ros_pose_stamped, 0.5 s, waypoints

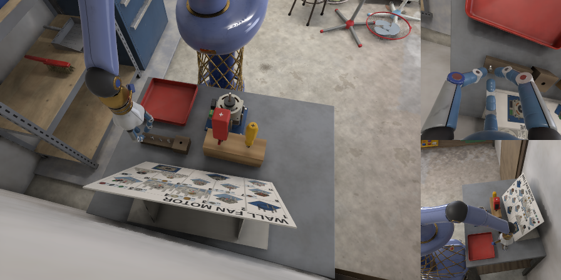R 565 -112 63, -1 0 -100, 23 97 0, 16, tips 0 -16 147, 14 8 147, -14 8 147. Base. Camera 830 219 688, -41 -14 -90, -23 97 -5
pose: {position: {x: 0.5649, y: -0.1121, z: 0.0628}, orientation: {x: -0.115, y: -0.993, z: 0.000, w: 0.004}}
gripper: {position: 0.0164}
thumb: {thumb_x: 0.0000, thumb_y: -0.0163, thumb_z: 0.1468}
index: {index_x: 0.0139, index_y: 0.0083, index_z: 0.1468}
middle: {middle_x: -0.0140, middle_y: 0.0080, middle_z: 0.1469}
base: {forward: 0.0000, left: 0.0000, turn_left: 0.000}

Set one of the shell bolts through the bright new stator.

pose: {position: {x: 0.5658, y: -0.1137, z: 0.0396}, orientation: {x: -0.114, y: -0.993, z: 0.001, w: -0.005}}
gripper: {position: 0.0159}
thumb: {thumb_x: 0.0000, thumb_y: -0.0160, thumb_z: 0.1468}
index: {index_x: 0.0141, index_y: 0.0082, index_z: 0.1467}
middle: {middle_x: -0.0141, middle_y: 0.0080, middle_z: 0.1469}
